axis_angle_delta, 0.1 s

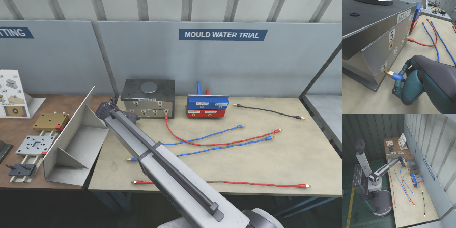R 675 431 38, 42 18 -89, 5 -98 -17, 0, tips 18 36 105, 19 61 104, 7 32 69, -8 28 64, -17 31 56. Base. Camera 32 175 822, 66 1 -75, 2 -100 0

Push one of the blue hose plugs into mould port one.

position: 0.4 0.0 0.1; rotation: 0.00 0.01 -1.00 0.1; thumb: 0.3 2.3 -2.2; index: 0.4 -2.1 -1.3; middle: 0.0 0.0 0.0; ring: 0.0 0.1 -0.1; little: 0.0 0.0 0.1
base: 0.0 0.0 0.0
